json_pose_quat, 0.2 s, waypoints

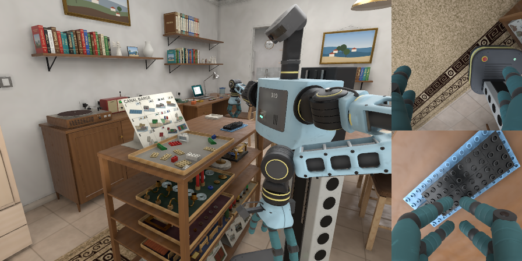R -36 -731 87, 1 0 -100, 100 -2 1, 7, tips 19 -12 131, 19 11 131, -19 11 131, -19 -11 131. L 283 343 -1, 0 0 -100, 0 -100 0, 112, tips 19 66 131, 19 -66 131, -19 -66 131, -19 66 131. Base. Camera 544 734 421, -19 -94 -27, -98 20 -2
{"right": {"position": [-0.036, -0.731, 0.087], "rotation": [0.004, 0.714, 0.700, 0.002], "gripper": 0.007, "thumb": [0.019, -0.012, 0.131], "index": [0.019, 0.011, 0.131], "middle": [-0.019, 0.011, 0.131], "ring": [-0.019, -0.011, 0.131]}, "left": {"position": [0.283, 0.343, -0.001], "rotation": [0.001, -1.000, 0.000, 0.000], "gripper": 0.112, "thumb": [0.019, 0.066, 0.131], "index": [0.019, -0.066, 0.131], "middle": [-0.019, -0.066, 0.131], "ring": [-0.019, 0.066, 0.131]}, "base": [0.000, 0.000, 0.000]}

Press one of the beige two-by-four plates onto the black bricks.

{"right": {"position": [0.004, -0.707, 0.091], "rotation": [0.005, 0.630, 0.777, 0.009], "gripper": 0.015, "thumb": [0.019, -0.015, 0.131], "index": [0.019, 0.016, 0.131], "middle": [-0.019, 0.015, 0.131], "ring": [-0.019, -0.016, 0.131]}}
